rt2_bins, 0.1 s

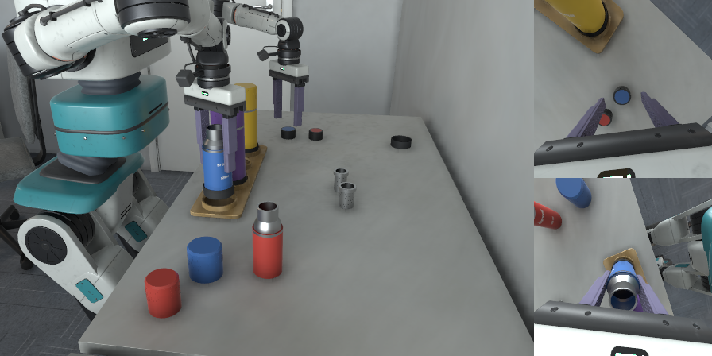R 304 -94 111, 0 0 -100, -87 50 0, 60. L 396 377 61, 0 0 -100, -72 70 0, 84. Base. Camera 552 -970 501, -15 89 -43, 99 16 0

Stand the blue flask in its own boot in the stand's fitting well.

0 128 128 128 128 128 128 157 128 128 128 128 128 128 88 128 128 128
